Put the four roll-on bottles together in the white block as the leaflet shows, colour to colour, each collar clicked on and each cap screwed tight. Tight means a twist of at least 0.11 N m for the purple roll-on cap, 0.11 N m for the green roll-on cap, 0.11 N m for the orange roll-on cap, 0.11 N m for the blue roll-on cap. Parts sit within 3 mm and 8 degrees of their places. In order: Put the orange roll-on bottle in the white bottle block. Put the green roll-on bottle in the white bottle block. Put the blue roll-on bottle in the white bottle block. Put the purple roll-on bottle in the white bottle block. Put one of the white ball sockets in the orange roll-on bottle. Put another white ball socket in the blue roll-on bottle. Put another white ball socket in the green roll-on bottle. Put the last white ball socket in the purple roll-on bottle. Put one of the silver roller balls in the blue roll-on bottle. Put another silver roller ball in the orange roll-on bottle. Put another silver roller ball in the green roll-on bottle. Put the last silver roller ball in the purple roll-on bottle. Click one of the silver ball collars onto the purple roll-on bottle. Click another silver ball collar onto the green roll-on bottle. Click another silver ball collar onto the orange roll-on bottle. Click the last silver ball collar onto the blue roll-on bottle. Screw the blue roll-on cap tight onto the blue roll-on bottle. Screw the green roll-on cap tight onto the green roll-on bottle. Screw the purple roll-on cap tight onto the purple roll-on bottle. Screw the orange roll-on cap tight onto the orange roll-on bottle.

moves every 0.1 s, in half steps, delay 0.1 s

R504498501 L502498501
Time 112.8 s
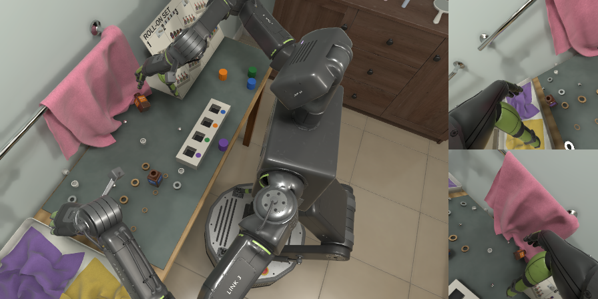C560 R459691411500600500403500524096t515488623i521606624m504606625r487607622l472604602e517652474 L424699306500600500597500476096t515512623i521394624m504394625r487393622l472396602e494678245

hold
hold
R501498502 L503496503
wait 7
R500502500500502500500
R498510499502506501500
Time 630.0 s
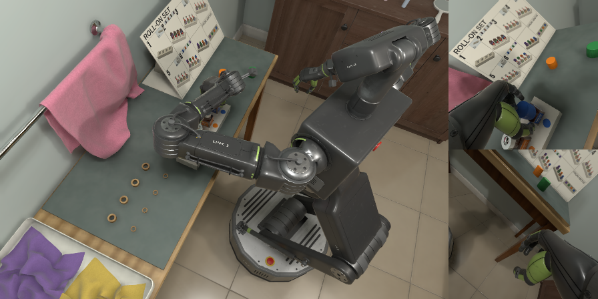C560 R606777491500600500403500525033t515523624i523571625m506571625r490541566l479539560e681676473 L504734438501600500567500426036t515488624i515418625m506456574r490459566l479460559e475671356

L501498498499418502500
L501500496498456501500e519504544
hold
L499498496
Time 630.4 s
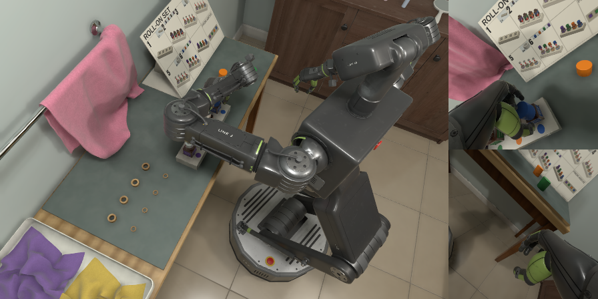C560 R606778491500600500403500525033t515523624i523571625m506571625r490541566l479539560e681675473 L504734439500600501593500464036t516488624i515418625m506456574r490459566l479460559e480673369

hold
hold
hold
L501500498
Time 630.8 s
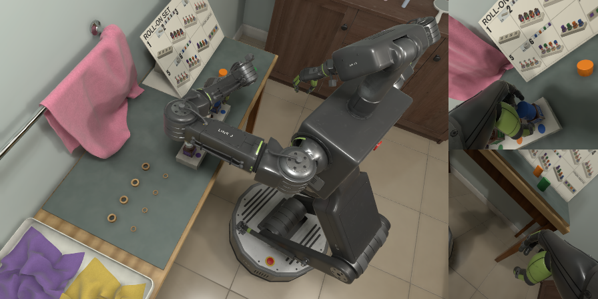C560 R606777491500600500403500525033t515523624i523571625m506571625r490541566l479539560e681675473 L504734438501600500593500463036t515488624i515418625m506456574r490459566l479460559e480673369

L501500498
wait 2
Lt500495500i500505500
L501500496
Li500505500
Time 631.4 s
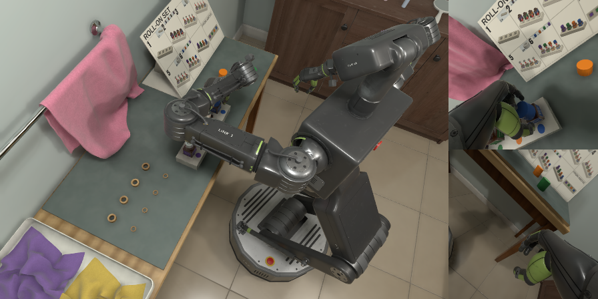C560 R606777491500600500403500525033t515523624i523571625m506571625r490541566l479539560e681675473 L504735439501600500593500463035t516487624i515419625m506456574r490459566l479460559e481673369

L501498496t500496500i500505500
Li500505500
Lt500497500i500505500
Lt500496500i500505500
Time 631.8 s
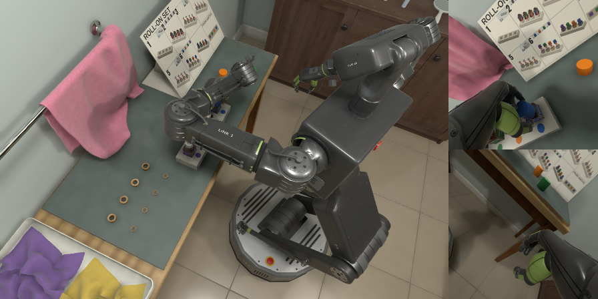C560 R606777491500600500403500525033t515523624i523571625m506571625r490541566l479539560e681675473 L504735438501600500593500463026t516482624i515426625m506456574r490459566l479460559e481673369

Lt499496500i499505500
Lt499496500i499505500
Lt499496500i500500499
Lt500499500i501504499
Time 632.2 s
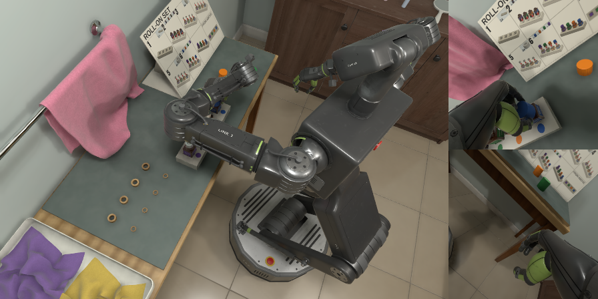C560 R606777491500600500403500525033t515523624i523571625m506571625r490541566l479539560e681675473 L504735438501600500593500463020t515478624i515430626m506456574r490459566l479460559e481673369

Lt501493499i502509498m500500499r500500499l500500499
Lt501489498i502515497m500500497r500500497l500500497
Lt501486497i502516497
L499498496i502515496m500500497r500500497
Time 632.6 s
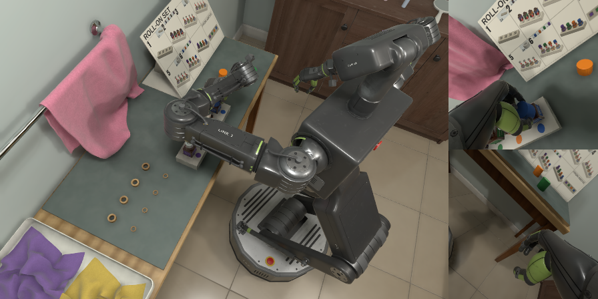C560 R606777491500600500403500525033t515523624i523571625m506571625r490541566l479539560e681675473 L504735438501600500593500463018t515477624i515432625m507456573r490459565l479460558e481673369

Lt501486496m500500497r500500497l500500498
Lm500500497l501499498
Lm500500497r500500497l501499498
Lm500500497r500500497l500499498
hold
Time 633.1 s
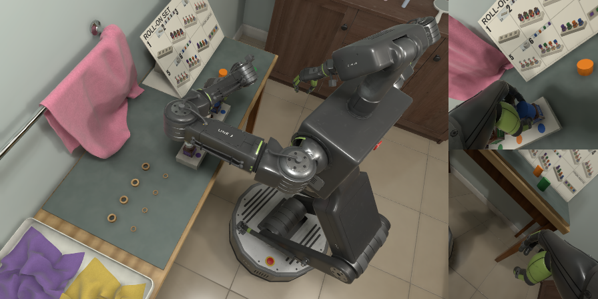C560 R606777491500600500403500525033t515523624i523571625m506571625r490541566l479539560e681675473 L504735438500600500593500463018t516477624i516432625m507456568r490459560l479460554e480673369

L501498496500506500500m500500497r500499497l500500498
L501498496500518500500
L501500498500526500500m500500497l500499498
L501502498500528500500
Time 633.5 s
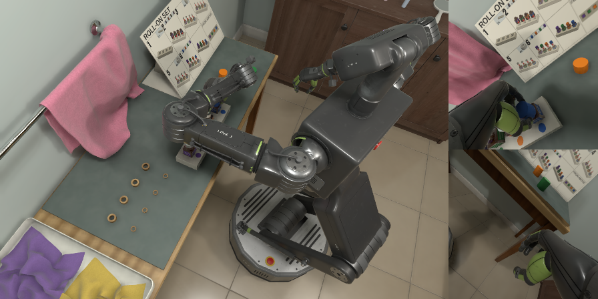C560 R606777491500600500403500525033t515523624i523571625m506571625r490541566l479539560e681675473 L504735438500600500590500456018t516477624i516432625m507456565r490459557l479459552e480673368

L501502496500528500500m500499498r499499499
L499502496500530500500
L499502496501530498500
L501500496501528498500
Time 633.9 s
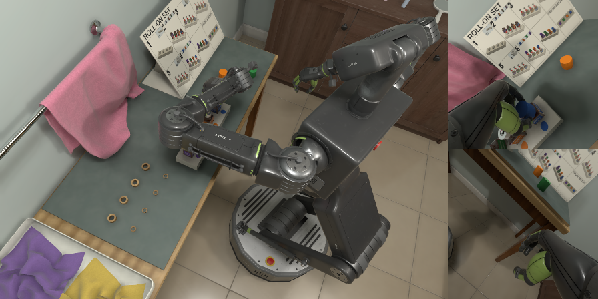C560 R606777491500600500403500525033t515523624i523571625m506571625r490541566l479539560e681675473 L504735438500600500578500437018t516476624i516432625m507455563r490458556l478458551e478672363

L501500496500528500500
L501500496500528500500
L499502496500528500500
L499502496500530500500
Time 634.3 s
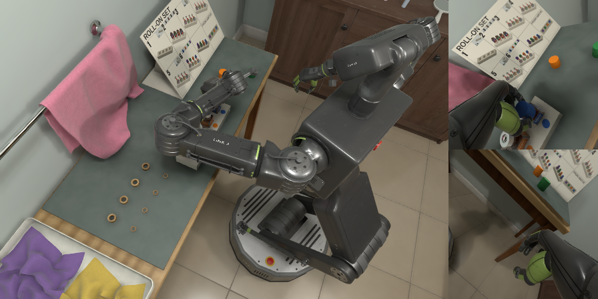C560 R606777491500600500403500525033t515523624i523571625m506571625r490541566l479539560e681675473 L504735438500600500563500422018t516476624i516432625m507455562r490458556l478458551e476672357

L501500496501530498500
L501500496501528498500
L499500496500528500500
L499500496500528500500
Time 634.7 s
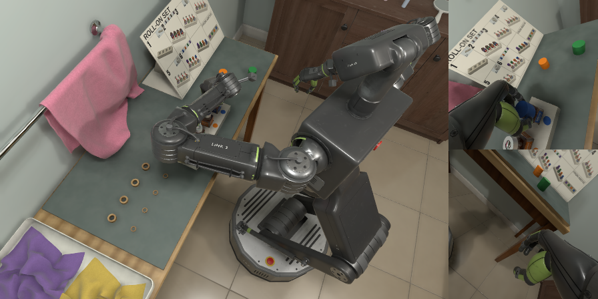C560 R606777491500600500403500525033t515523624i523571625m506571625r490541566l479539560e681675473 L504735438500600500545500411018t516476624i516432625m507455562r490458556l478458551e475672352

L499502496500528500500
L499502498500528500500
L499500496500530500500
L499500496501530498500
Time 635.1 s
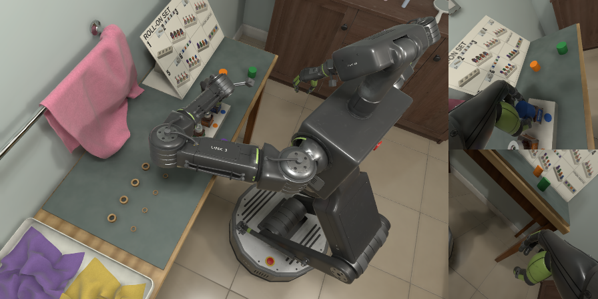C560 R606777491500600500403500525033t515523624i523571625m506571625r490541566l479539560e681675473 L504735438500600500524500403018t516476624i516432625m507455562r490458556l478458551e474672349

L499502496501528498500
L499502496500528500500
L499500496500528500500
L499500498498528499500
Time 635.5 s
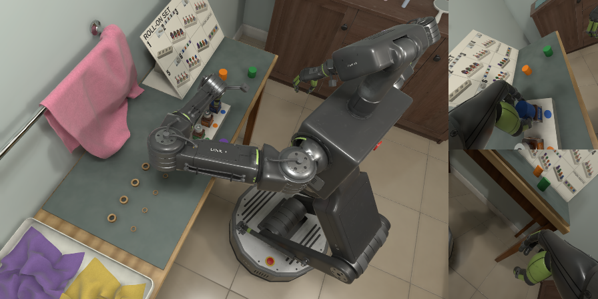C560 R606777491500600500403500525033t515523624i523571625m506571625r490541566l479539560e681675473 L504735438500600500503500400018t516476624i516432625m507455562r490458556l478458551e473671346

L499502498498528499500
L499502496500528500500
L499500496500530500500
L499500496500530500500
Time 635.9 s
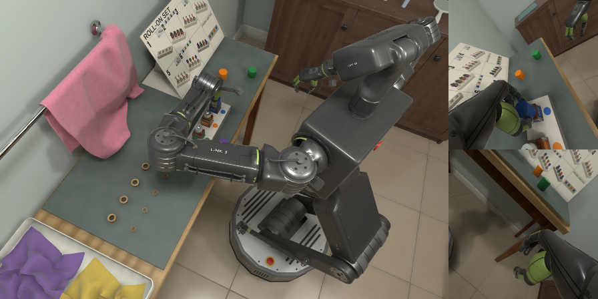C560 R606777491500600500403500525033t515523624i523571625m506571625r490541566l479539560e681675473 L504735438500600500482500402018t516476624i516432625m507455562r490458556l478458551e473670345

L499502498500528500500
L499502498500528500500
L499500496500528500500
L499500496500528500500
